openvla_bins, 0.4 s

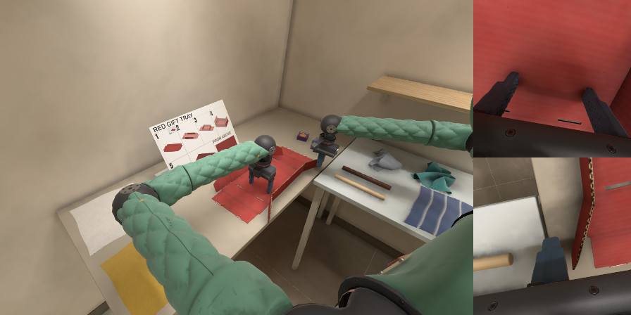R 394 31 1093, -4 81 58, -76 -40 51, 0. L 103 125 1016, -3 81 58, 76 40 -52, 85. Base. Camera 701, 3 -82 -58

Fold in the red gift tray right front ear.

120 126 157 128 128 128 0 128 128 129 128 128 128 197 128 128 128
